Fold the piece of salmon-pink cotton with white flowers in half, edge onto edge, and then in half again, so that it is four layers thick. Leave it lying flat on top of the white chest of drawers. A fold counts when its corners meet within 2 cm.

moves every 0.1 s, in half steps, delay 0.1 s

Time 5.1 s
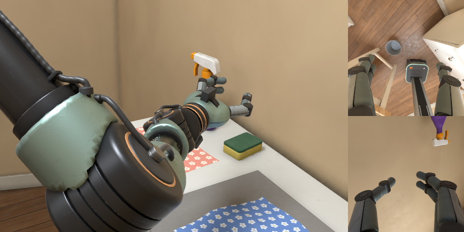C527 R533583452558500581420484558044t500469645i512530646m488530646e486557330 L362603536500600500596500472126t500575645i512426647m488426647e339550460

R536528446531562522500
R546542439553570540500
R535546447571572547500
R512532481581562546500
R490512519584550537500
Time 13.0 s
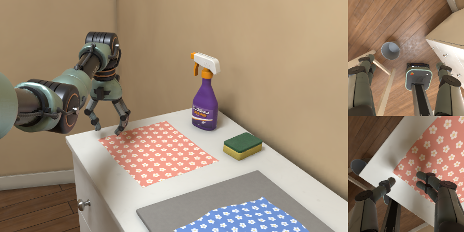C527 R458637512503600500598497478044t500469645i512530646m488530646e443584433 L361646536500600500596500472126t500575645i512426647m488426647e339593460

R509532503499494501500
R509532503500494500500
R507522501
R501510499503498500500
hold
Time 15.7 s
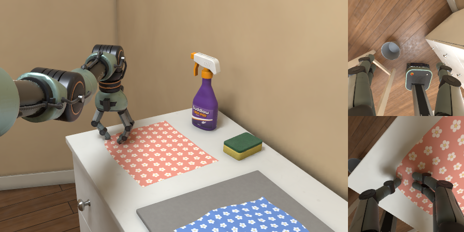C527 R461646514503600500598497482019t500483641i512519644m488519644e446579435 L361646536500600500596500472126t500575645i512426647m488426647e339593460

R506502491t500498503i500500502m500499502
R506506491t500501502i500497501m500497501
R508508491t500502501i500496500m500495500
R508508491t500503501i500495500m500495500
Rt500503501i500495500m500496500
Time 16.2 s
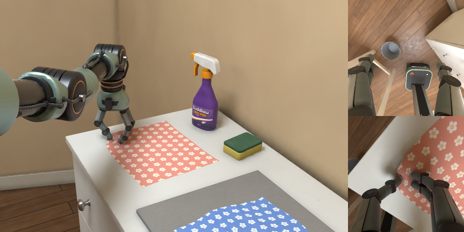C527 R462645513503600500598497483019t500482645i512518647m488518647e447579435 L361646536500600500596500472126t500575645i512426647m488426647e339593460

Rt500502499i500498499m500498499
Rt500508497i500493497m500493497
Rt500513495i500490496m500489496
Ri500490497
R500502492i500494498
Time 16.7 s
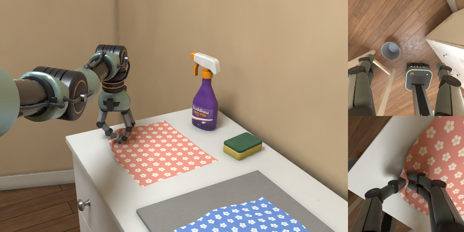C527 R463646513503600500598497482000t500492642i512509644m488509644e447579435 L361646536500600500596500472126t500575645i512426647m488426647e339593460

Rt500503499i500497500m500497500
R498498493t500502500i500498500m500498500
R498494493t500501500i500499500m500499500
R501490493t500501500i500499500m500499500
R503488494m500499500
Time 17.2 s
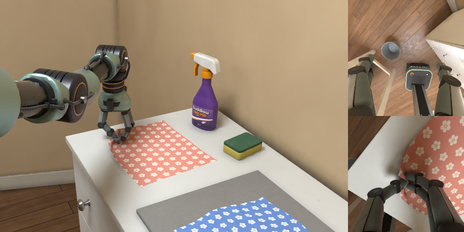C527 R464646513503600499598497482000t500494642i512507644m488506644e447580435 L361646536500600500596500472126t500575645i512426647m488426647e339593460

Rt500500501
Ri500500501
Rm500499500
Ri500499500
hold
Rm500499500
R500490494i500499500e504484504 L500490497e501488504
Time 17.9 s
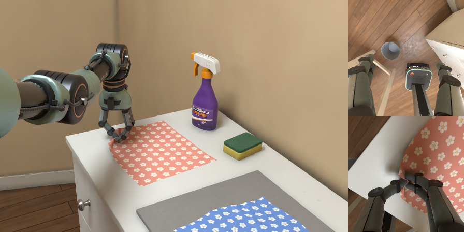C527 R464645513503600499598497482000t500493644i512507645m488506645e447580434 L361646536500600500596500472126t500575645i512426647m488426647e339593460

R499476496e504470504 L500476497e501474504
R499462496e503456503 L500462497e501460504
R498460493t500501500m500499500e503452503 L499460496e501454504
R498468493e503458503 L499468496e501460504
R498482493e504476504 L499484496
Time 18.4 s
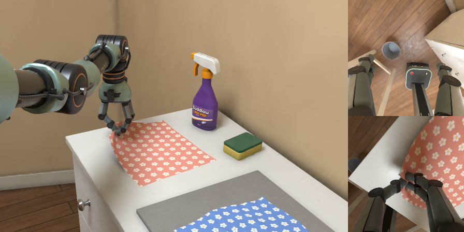C527 R464638513503600499598497482000t500493644i512506645m488506645e447574435 L361639536500600500596500472126t500575645i512426647m488426647e339587460

Rm500498500
Ri500498500
hold
R499496496501500501500t500502499
Rm500498499
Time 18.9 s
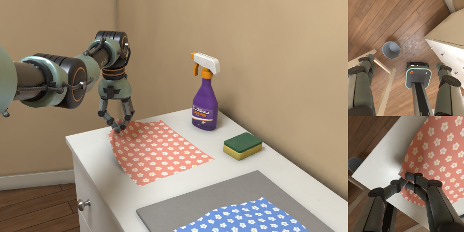C527 R464637513503600499598497482000t500493644i512506646m488505646e447572434 L361638536500600500596500472126t500575645i512426647m488426647e339585460

hold
hold
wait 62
R501496493
R513496490501500501500
R530496487504502501500
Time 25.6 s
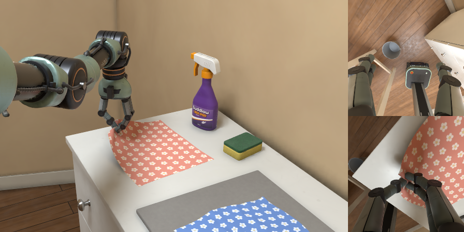C527 R464636513502600500598498482000t500493644i512506646m488505646e447572434 L361638536500600500596500472126t500575645i512426647m488426647e339585460

R546496481507506501500
R559496477507508501500
R565496477506506500500
R565496477504506499500
R565498474504506499500
